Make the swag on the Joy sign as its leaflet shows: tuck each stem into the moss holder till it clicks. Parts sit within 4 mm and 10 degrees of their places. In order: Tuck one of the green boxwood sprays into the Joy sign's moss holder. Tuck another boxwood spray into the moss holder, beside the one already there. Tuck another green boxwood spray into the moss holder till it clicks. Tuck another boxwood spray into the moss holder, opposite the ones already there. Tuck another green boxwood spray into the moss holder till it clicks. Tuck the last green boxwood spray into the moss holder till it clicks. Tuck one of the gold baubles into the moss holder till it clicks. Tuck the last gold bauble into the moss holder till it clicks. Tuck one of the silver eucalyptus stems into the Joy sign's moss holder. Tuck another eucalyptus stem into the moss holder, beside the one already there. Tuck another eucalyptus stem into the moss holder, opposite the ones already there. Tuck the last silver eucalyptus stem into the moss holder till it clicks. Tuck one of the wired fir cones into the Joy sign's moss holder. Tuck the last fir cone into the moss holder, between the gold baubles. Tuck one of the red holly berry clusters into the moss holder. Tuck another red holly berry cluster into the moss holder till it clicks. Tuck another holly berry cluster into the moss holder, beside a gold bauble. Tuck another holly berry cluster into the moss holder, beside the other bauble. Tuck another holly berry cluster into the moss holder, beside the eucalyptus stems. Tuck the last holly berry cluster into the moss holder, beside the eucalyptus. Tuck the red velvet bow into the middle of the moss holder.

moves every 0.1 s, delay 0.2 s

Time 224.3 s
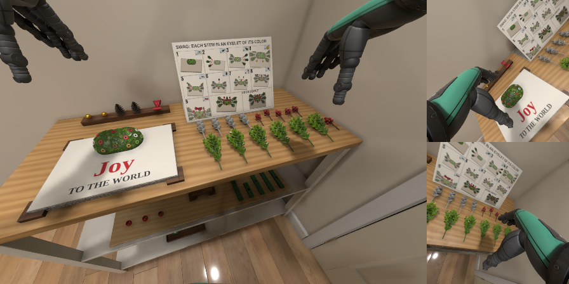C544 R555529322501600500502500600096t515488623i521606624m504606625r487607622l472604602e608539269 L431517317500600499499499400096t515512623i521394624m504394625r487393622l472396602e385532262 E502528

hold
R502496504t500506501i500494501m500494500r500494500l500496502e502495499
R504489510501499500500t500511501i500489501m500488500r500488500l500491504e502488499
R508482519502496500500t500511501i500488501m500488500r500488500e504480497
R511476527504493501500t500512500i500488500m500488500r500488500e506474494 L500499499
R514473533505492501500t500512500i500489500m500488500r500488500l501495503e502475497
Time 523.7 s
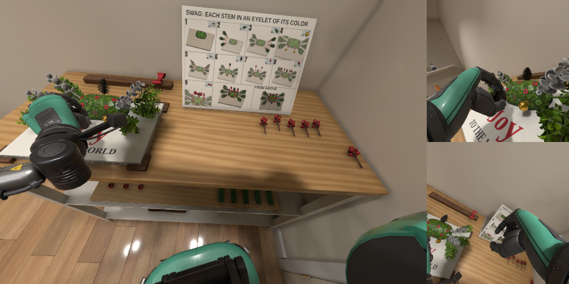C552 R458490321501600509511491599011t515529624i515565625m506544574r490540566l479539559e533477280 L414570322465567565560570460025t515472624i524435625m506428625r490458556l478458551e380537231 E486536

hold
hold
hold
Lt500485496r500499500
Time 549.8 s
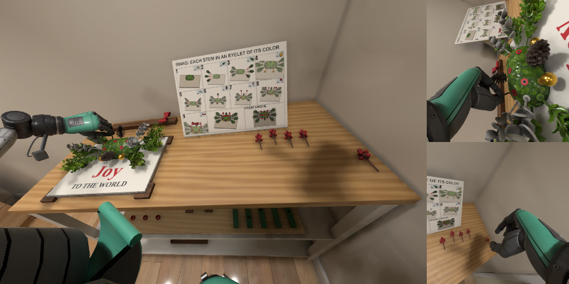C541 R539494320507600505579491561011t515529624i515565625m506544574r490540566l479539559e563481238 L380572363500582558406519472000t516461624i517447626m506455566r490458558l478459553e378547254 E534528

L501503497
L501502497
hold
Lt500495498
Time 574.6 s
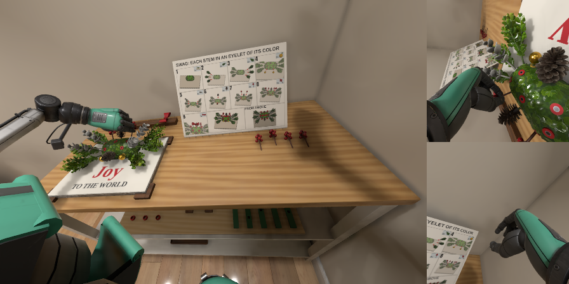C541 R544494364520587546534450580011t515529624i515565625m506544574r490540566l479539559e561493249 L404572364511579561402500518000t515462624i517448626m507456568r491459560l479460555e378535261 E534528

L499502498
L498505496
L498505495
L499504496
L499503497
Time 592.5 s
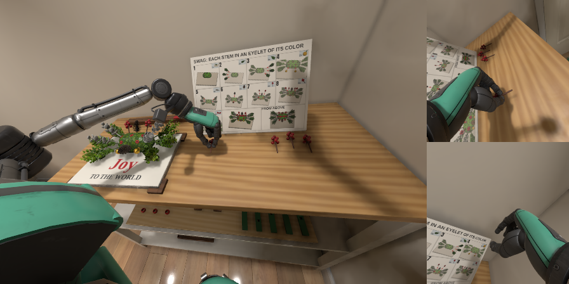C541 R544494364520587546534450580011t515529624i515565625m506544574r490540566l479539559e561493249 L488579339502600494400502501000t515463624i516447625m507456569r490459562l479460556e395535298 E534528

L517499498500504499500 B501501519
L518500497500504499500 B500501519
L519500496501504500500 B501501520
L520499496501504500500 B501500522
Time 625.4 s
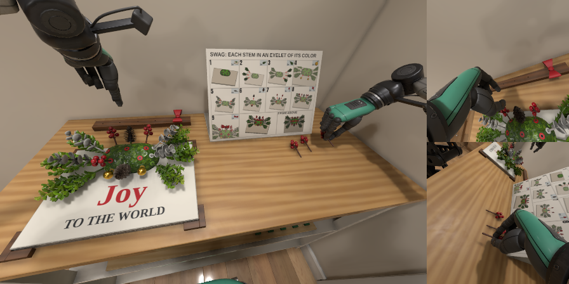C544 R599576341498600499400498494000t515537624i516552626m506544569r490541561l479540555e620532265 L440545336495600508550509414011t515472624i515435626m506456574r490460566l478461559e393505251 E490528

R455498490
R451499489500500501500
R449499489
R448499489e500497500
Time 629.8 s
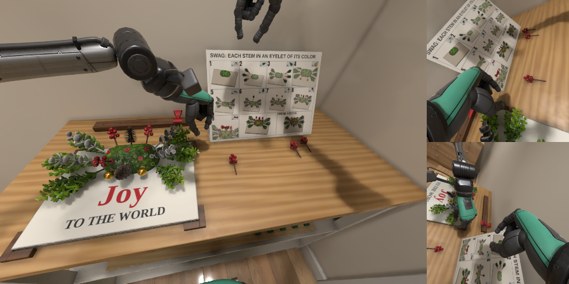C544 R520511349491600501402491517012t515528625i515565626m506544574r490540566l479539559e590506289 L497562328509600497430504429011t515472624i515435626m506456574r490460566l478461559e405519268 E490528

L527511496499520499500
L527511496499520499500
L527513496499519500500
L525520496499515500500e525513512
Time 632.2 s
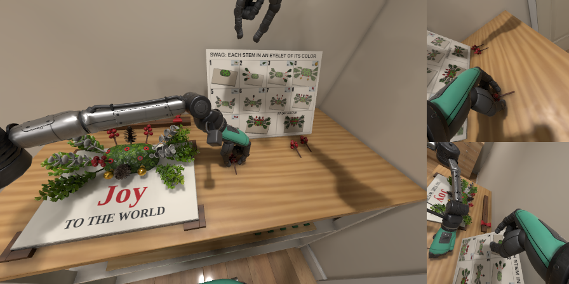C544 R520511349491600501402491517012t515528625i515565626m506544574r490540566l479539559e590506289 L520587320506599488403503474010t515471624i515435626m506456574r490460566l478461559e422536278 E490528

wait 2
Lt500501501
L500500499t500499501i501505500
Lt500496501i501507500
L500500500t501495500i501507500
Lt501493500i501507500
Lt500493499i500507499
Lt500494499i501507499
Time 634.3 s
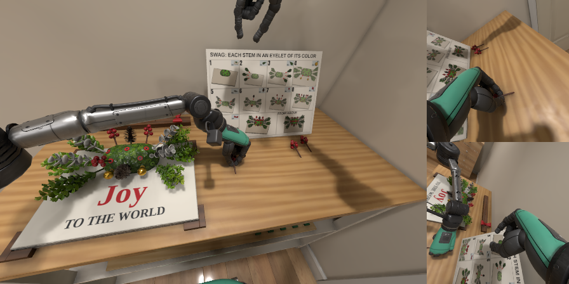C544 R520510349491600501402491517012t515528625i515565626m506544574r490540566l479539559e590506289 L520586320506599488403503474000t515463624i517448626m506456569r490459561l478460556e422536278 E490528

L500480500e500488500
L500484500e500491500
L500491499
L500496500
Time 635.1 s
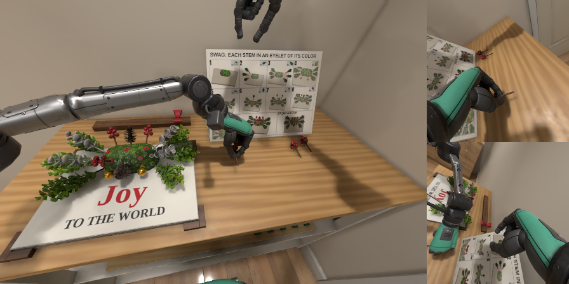C544 R520511349491600501402491517012t515528625i515565626m506544574r490540566l479539559e590506289 L520577320506599488403503474000t515463624i517448625m506456569r490458561l478460555e422531278 E490528

L492487488501493501500
L490484485502488501500
L490487485503484502500
L491490487503482503500
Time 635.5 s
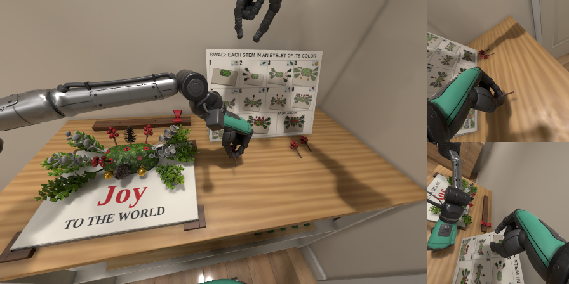C544 R520511349491600501402491517012t515528625i515565626m506544574r490540566l479539559e590506289 L518573316507599490406503465000t515463624i517448625m506456569r490458561l478460555e417527276 E490528

L493491489503481503500e492472491
L494491491503481503500
L494492491503481503500
L494492490503481504500
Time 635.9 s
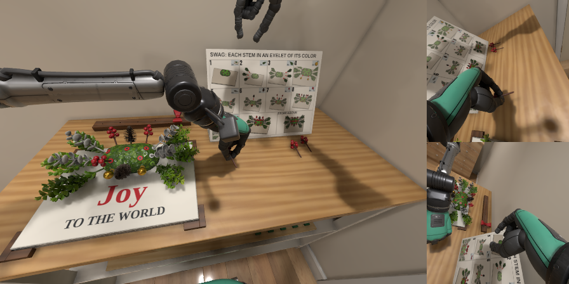C544 R520510349491600501402491517012t515528625i515565626m506544574r490540566l479539559e590506289 L514569312504600496419501441000t515463624i517448625m506456569r490458561l478460555e413516272 E490528

L495492490502481504500
L495492490502480504500
L494492491502480504500
L494492491502481504500e511480497
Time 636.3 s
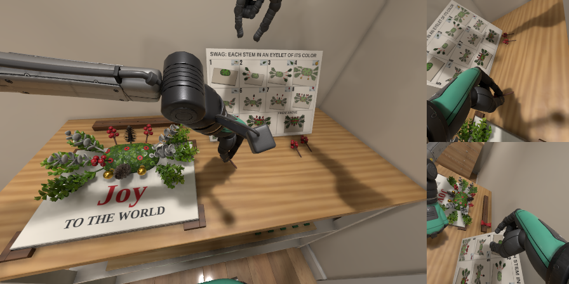C544 R520510349491600501402491517012t515528625i515565626m506544574r490540566l479539559e590506289 L511565307499600501441500419000t515463624i517448625m506456569r490458561l478460555e414508270 E490528

L494492491501481504500e514479497
L493493491501481505500t502496499m500500499l501500499
L493494491500481505500
L493493492500481505500
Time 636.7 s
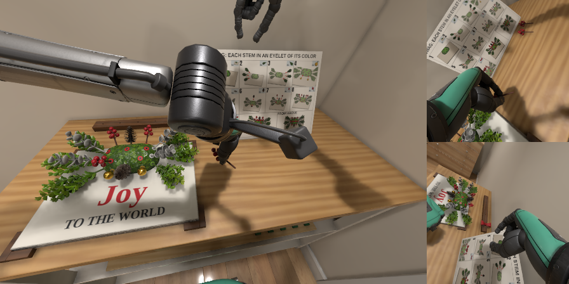C544 R520511349491600501402491517012t515528625i515565626m506544574r490540566l479539559e590506289 L509563304494600501463499407000t515463624i517448625m506456568r490458561l479460555e419500269 E490528

L492493492500481505500
L492494492500481505500
L492494492500481505500
L491494493499481505500e516487497
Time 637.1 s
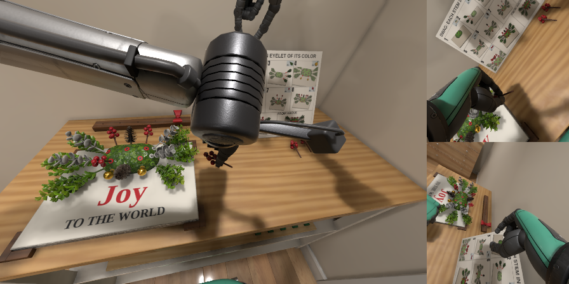C544 R520511349491600501402491517012t515528625i515565626m506544574r490540566l479539559e590506289 L505560300486599498493497400000t516463624i517448625m506456568r490458561l479460554e425495269 E490528

L490495493499481504500
L490495494499481504500
L490496494498481504500
L489496494498481505500
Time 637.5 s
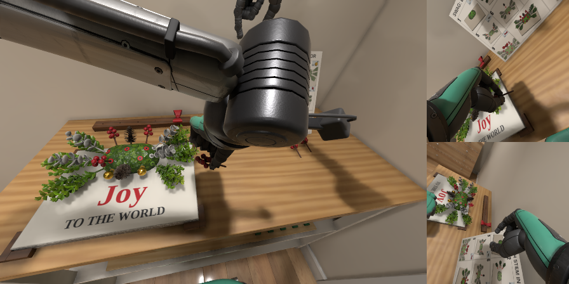C544 R520511349491600501402491517012t515528625i515565626m506544574r490540566l479539559e590506289 L501558298483598493518496402000t516463624i517448625m506456568r490458561l479460554e431491268 E490528

L489497495498481504500
L488498495497481504500t500496499
L488498496497481504500
L488498496497481504500e507497499
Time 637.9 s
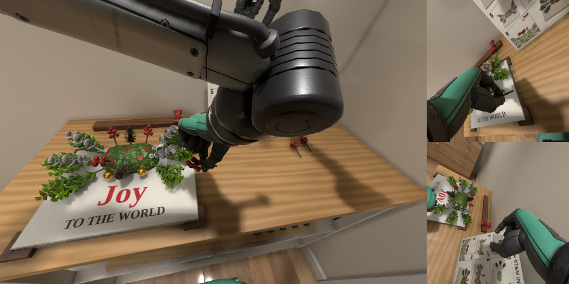C544 R520511349491600501402491517012t515528625i515565626m506544574r490540566l479539559e590506289 L496557295480597484544494411000t516463624i517448625m506456568r490458561l479460554e435490268 E490528

L487499497497481503500e507492495
L486500497497481503500e506488492
L486499498497481503500e505492495
L487500498496481502500
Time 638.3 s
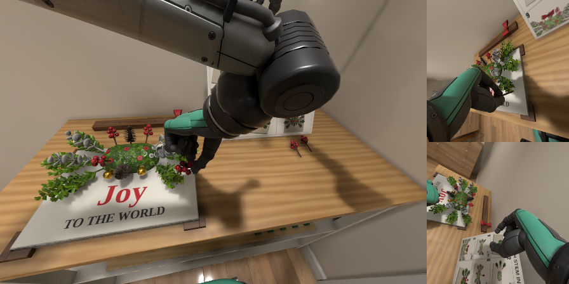C544 R520510349491600501402491517012t515528625i515565626m506544574r490540566l479539559e590506289 L491556293482595475568493427000t516463624i517448625m506456568r490458561l479460554e437487266 E490528

L487500499496481502500
L486501499496481502500
L485501499496481502500
L485501500496481501500
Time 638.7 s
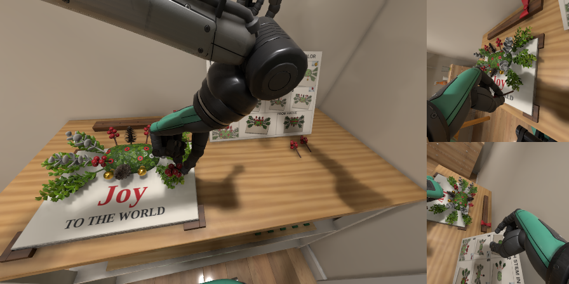C544 R520511349491600501402491517012t515528625i515565626m506544574r490540566l479539559e590506289 L486557292488593465585492448000t516463624i517448625m506456568r490458561l479460554e437488267 E490528

R500499499 L486500500496481501500
L485501501496481501500
L485502502496481500500
L485502503495481500500e492503500
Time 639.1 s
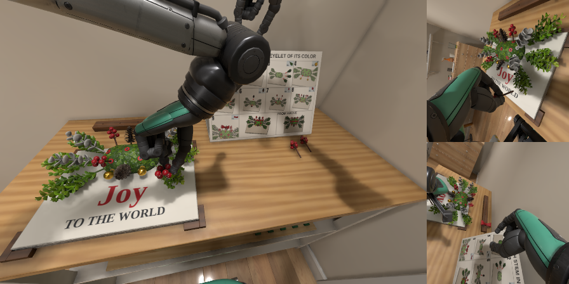C544 R520511349491600501402491517012t515528625i515565626m506544574r490540566l479539559e590506289 L479557292499590457597491478000t516463624i517448625m506456568r490458561l479460554e434490268 E490528

L486501503495481500500e490503499
L486501503496481500500
L485502503496481499500
L486503504496481499500e492499497
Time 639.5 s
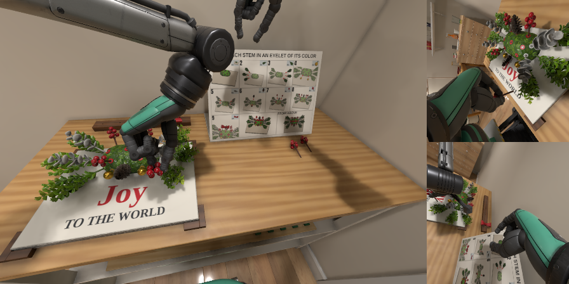C544 R520510349491600501402491517012t515528625i515565626m506544574r490540566l479539559e590506289 L474558293510587453599490503000t516463624i517448625m506456568r490458561l479460554e429492268 E490528

L486503504496481499500e494496495
L487502505497481498500e491500497
L487503505496482498500e486507499
L486502506496481498500e486507499
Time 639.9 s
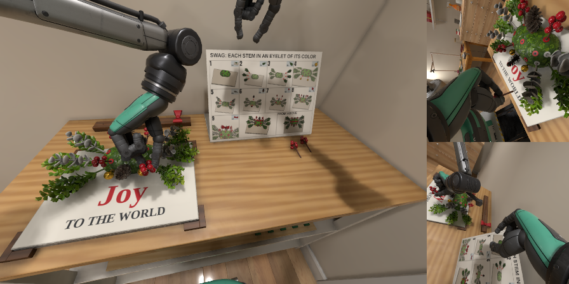C544 R520511349491600501402491517012t515528625i515565626m506544574r490540566l479539559e590506289 L469559295526584453594488531000t516463624i517448625m506456568r490458561l479460554e425492267 E490528

L486504506497481497500
L485504506497481497500
L484505507497482497500
L481508511498484497500e482514499
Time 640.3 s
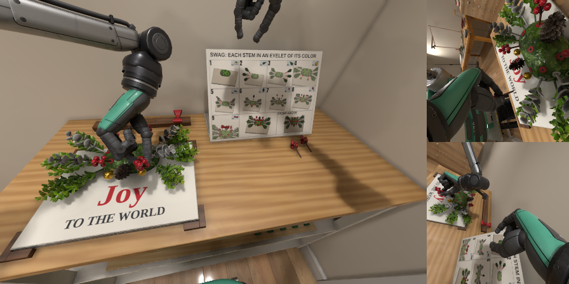C544 R520510349491600501402491517012t515528625i515565626m506544574r490540566l479539559e590506289 L463561298543580458580487559000t516463624i517448625m506456568r490458561l479460554e419496266 E490528

L479512514499488498500
L484514513499494499500
L492513510
L498508505t499495499
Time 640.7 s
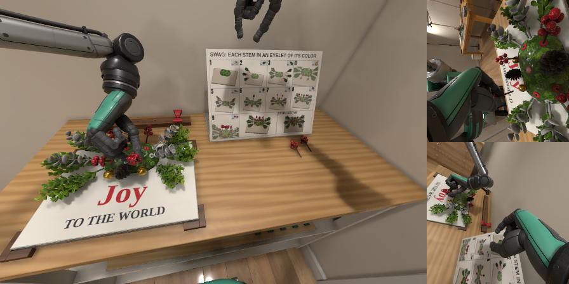C544 R520510349491600501402491517012t515528625i515565626m506544574r490540566l479539559e590506289 L456565303551578464570487570000t516463624i517448625m506456568r490458561l479460554e414501266 E490528

hold
hold
hold
hold
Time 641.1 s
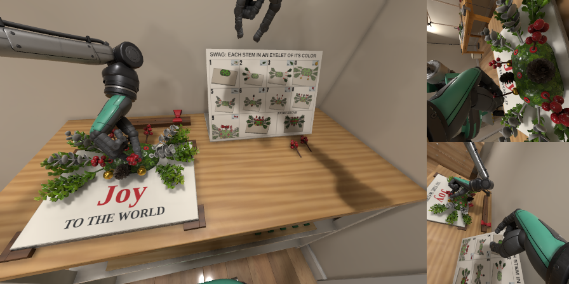C544 R520510349491600501402491517012t515528625i515565626m506544574r490540566l479539559e590506289 L456567304551578463571487570000t514463624i517448625m506456568r490458561l479460554e414502268 E490528

hold
L499501503495500498500e506505506
L498501507490500496500e521500511
L499501506491500497500e522497509
L501499503497500499500e511496502
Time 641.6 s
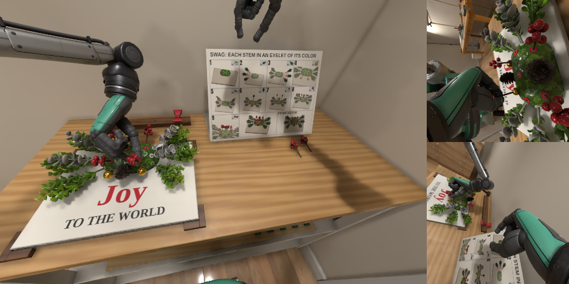C544 R520510349491600501402491517012t515528625i515565626m506544574r490540566l479539559e590506289 L455567305552575460570489570000t514463624i517448625m506456568r490458561l479460554e418503270 E490528

hold
hold
Lt502496498i501504499
hold
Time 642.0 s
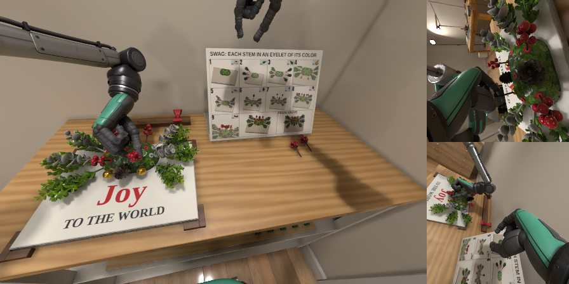C544 R520510349491600501402491517012t515528625i515565626m506544574r490540566l479539559e590506288 L456566306554572456570491571000t514463624i517448625m506456568r490458561l479460554e421502270 E490528

hold
hold
L500501499502501499500
L500501499504502499500e493500497
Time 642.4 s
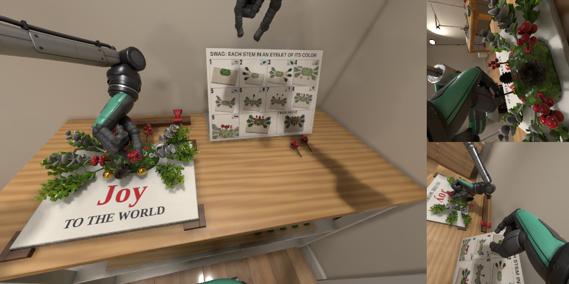C544 R520510349491600501402491517012t515528625i515565626m506544574r490540566l479539559e590506289 L455567306554572456570491571000t516463624i517448625m506456568r490458561l479460554e421502271 E490528

hold
hold
hold
hold
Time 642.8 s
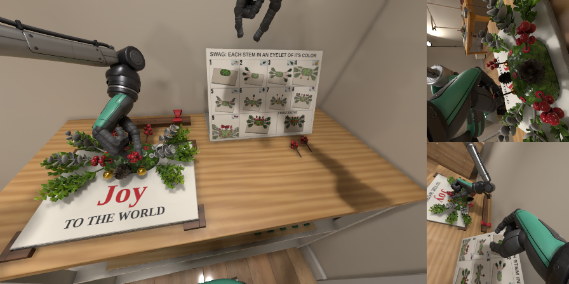C544 R520510349491600501402491517012t515528625i515565626m506544574r490540566l479539559e590506289 L455567306554573458571488569000t516463624i517448625m506456568r490458561l479460554e419502270 E490528

hold
hold
L500500500501500499500
Le496503500
L500501501e494508501
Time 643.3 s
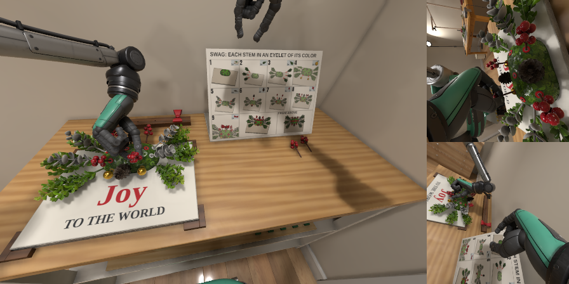C544 R520510349491600501402491517012t515528625i515565626m506544574r490540566l479539559e590506289 L456567306554573458571487569000t516463624i517448625m506456568r490458561l479460554e419502270 E490528

L499502502e496508502
L499503502e499505502
L500501502e501501501
L500502500e500503501
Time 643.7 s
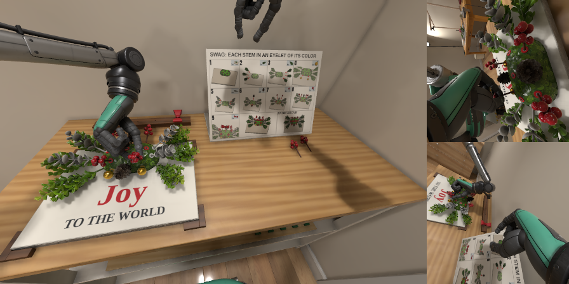C544 R520511349491600501402491517012t515528625i515565626m506544574r490540566l479539559e590506288 L455568307554573458571486569000t516463624i517448625m506456568r490458561l479460554e417505270 E490528

L500500500501501500500
hold
hold
hold
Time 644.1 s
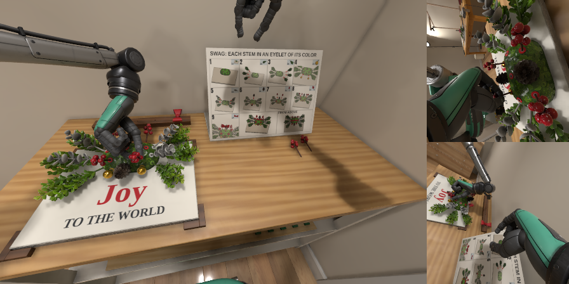C544 R520510349491600501402491517012t515528625i515565626m506544574r490540566l479539559e590505288 L455568306554573459572486568000t516463624i517448625m506456568r490458561l479460554e417504270 E490528

hold
L499503501
L499506503t500496500r499500499
L499506504i500505499
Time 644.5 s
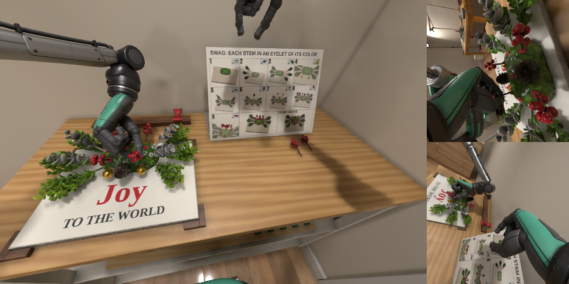C544 R520509349491600501402491517012t515528625i515565626m506544574r490540566l479539559e590506289 L455568307554573459572486568000t516463624i517448625m506456568r490458561l479460554e417505270 E490528

L499504504
L499503503
L499503501
hold
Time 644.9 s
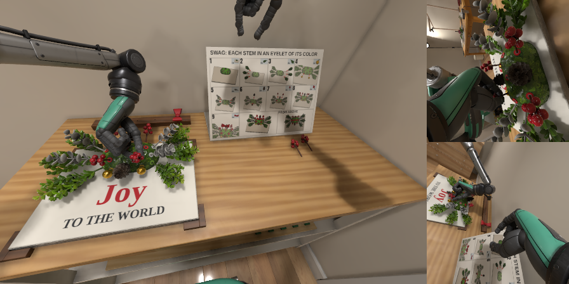C544 R520510349491600501402491517012t515528625i515565626m506544574r490540566l479539559e590506288 L455570308554573458572486568000t515463624i516447626m506456568r490459560l479460554e418506271 E490528

hold
L500501500
hold
Lt503496499i501505498
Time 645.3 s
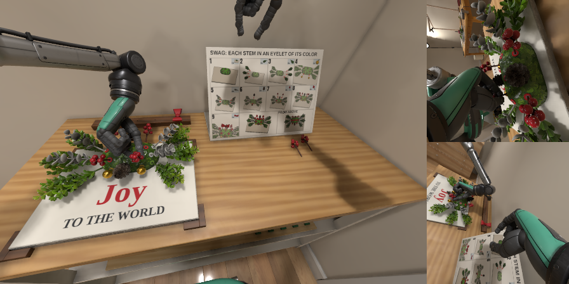C544 R520510349491600501402491517012t515528625i515565626m506544574r490540566l479539559e590506288 L454571308554573458572486568000t514463624i516448626m506456568r490459560l479460554e418506271 E490528

hold
hold
hold
L500499500
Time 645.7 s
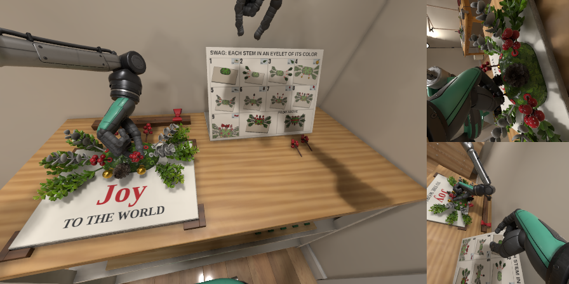C544 R520509349491600501402491517012t515528625i515565626m506544574r490540566l479539559e590506288 L455571308554573459572486568000t516463625i516447626m506456568r490459560l479460554e418506271 E490528

hold
Li500504499
Lt501496499
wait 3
Lt501497499i501503499
Lt500499500i500501500
Lt500501500i500499500
L500499499t500501500i500499500
Lt500502500i499498500
Lt500503500i499497500
Lt500505500i499494500m500500501r500500501l500500501
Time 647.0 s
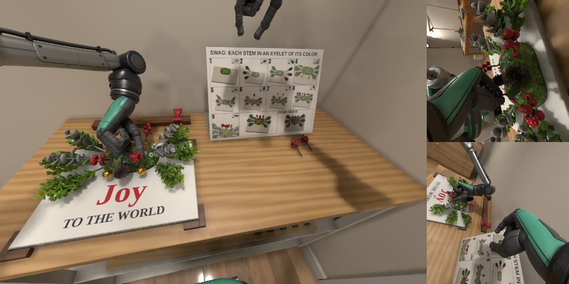C544 R520510349491600501402491517012t515528625i515565626m506544574r490540566l479539559e590506288 L455570308554573459572486568000t515464625i516446626m506456568r490459560l479460554e418506271 E490528

Lt500502500m500500502r500501503l500501502
Lm500499503r500502503l500501504
Lt500499500m500499503r500501503l501501503
Lm500500502r500500502l500500502
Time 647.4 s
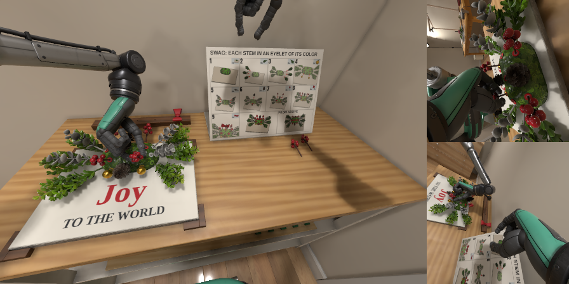C544 R520510349491600501402491517012t515528625i515565626m506544574r490540566l479539559e590506288 L455570308554573459572486568004t515468625i516441626m506456569r490459562l478460556e418506271 E490528

Lm500500502r500500502l500500502
Lt500499500m500500502r500500502
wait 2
L495493504m500501501e506494501
L489485507t500501500i500499500e514482498
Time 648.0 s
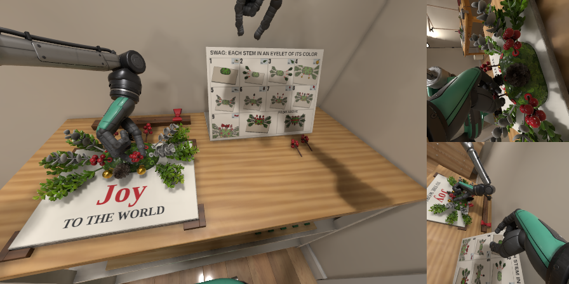C544 R520510349491600501402491517012t515528625i515565626m506544574r490540566l479539559e590506288 L455570308554573459572486568004t515466625i515440626m506456573r490460566l478461560e418506271 E490528

L482477504501503502500t500505500i500495500e520470494
L479476500502507503500e520469492
L481477498503512504500e515473490
L485483496504516506500e507481491
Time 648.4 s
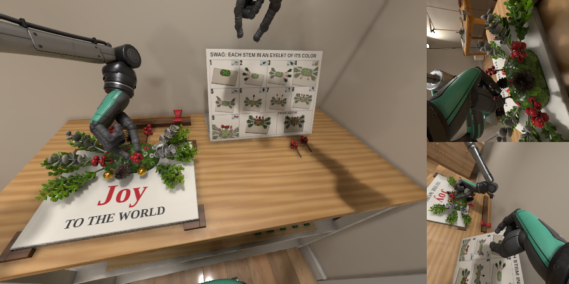C544 R520510349491600501402491517012t515528625i515565626m506544574r490540566l479539559e590506289 L449565310552574458574487566007t515469625i516438626m506457574r490460566l478461560e424497269 E490528

L488487496504518506500e499488491
L490486496505518506500e493489489
L490488495506518505500e490490488
L490487495506518505500e492487486
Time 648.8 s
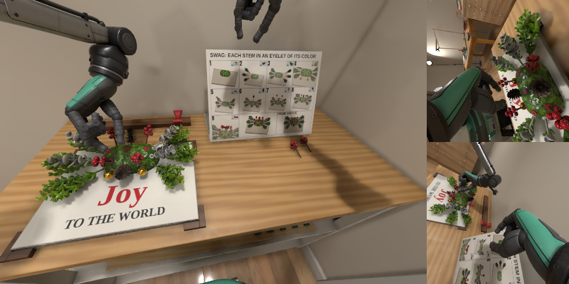C544 R520511349491600501402491517012t515528625i515565626m506544574r490540566l479539559e590506289 L442558309536580452588489547010t515471625i516435626m506457574r490460566l478461560e425491266 E490528

L490487495506517504500e493486485
L490487494506517504500e488488483
L490488494507517504500e483492483
L489488493507518503500
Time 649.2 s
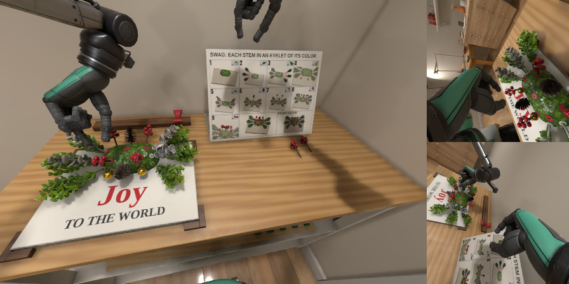C544 R520511349491600501402491517012t515528625i515565626m506544574r490540566l479539559e590506289 L437553306516587453598492519010t515471625i516435626m506457574r490460566l478461560e421486259 E490528

L489488493507518503500
L489488493507517502500e481494479
L489488493507517502500e475501480
L489488493507517501500e472506480
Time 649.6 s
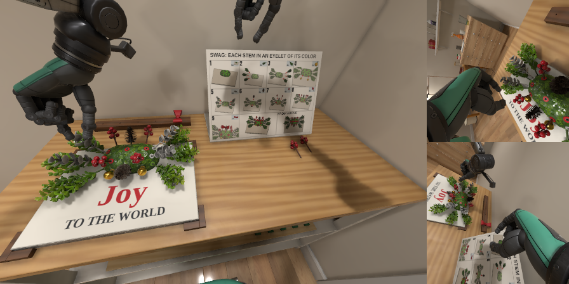C544 R520511349491600501402491517012t515528625i515565626m506544574r490540566l479539559e590506289 L431548304501592461600496493010t515471625i516435626m506457574r490460566l478461560e413482251 E490528

L489489493507517501500e471509479
L489489492507518500500e471512478
L489488492507518500500e470515477
L489488492507517499500e470518477
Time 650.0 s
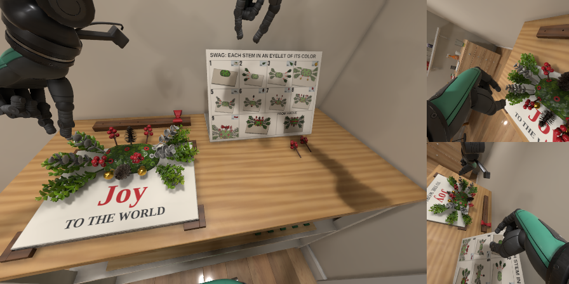C544 R520511349491600501402491517012t515528625i515565626m506544574r490540566l479539559e590506289 L427544302492595470596499471010t515471625i516435626m506457574r490460566l478461560e401486242 E490528

L489488492507517499500e471522477
L488489492507517498500e472525476
L488489493507517498500e473528475
L488488493507517498500e475530474
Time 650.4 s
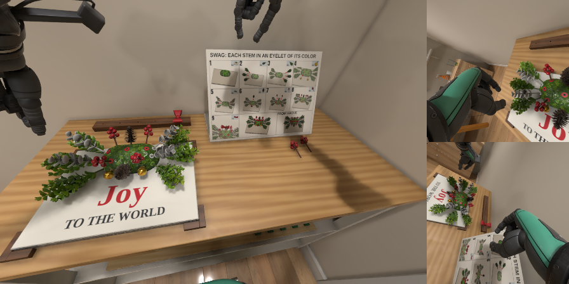C544 R520510349491600501402491517012t515528625i515565626m506544574r490540566l479539559e590506289 L422539299487598483585502448010t515471625i516435626m506457574r490460566l478461560e389495231 E490528

L488489492506518497500e478533474
L487489492506518496500e481534473
L487489492506517496500e483534472
L486488492506516496500e487533473
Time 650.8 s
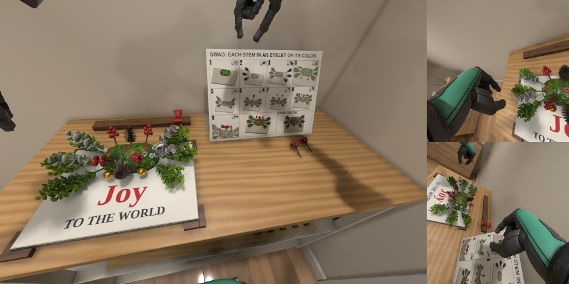C544 R520510349491600501402491517012t515528625i515565626m506544574r490540566l479539559e590506289 L417534296489599496569505428010t515471625i516435626m506457574r490460566l478461560e379508220 E490528

L484486492505514497500e491529476
L484486492503510497500
L489491494502505498500
L496496497
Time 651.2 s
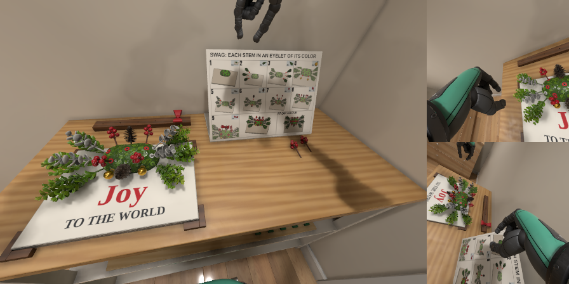C544 R520510349491600501402491517012t515528625i515565626m506544574r490540566l479539559e590506289 L411529293494600506553509415010t515471625i516435626m506457574r490460566l478461560e375520210 E490528

hold
hold
B500501501
B497504511
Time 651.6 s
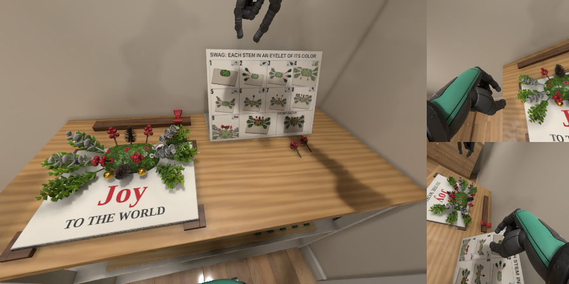C544 R520510349491600501402491517012t515528625i515565626m506544574r490540566l479539559e590506289 L409528292496600508550509414010t515471625i516435626m506457574r490460566l478461560e375521209 E490528

B492510528
B487515545
B484518552
B485517549
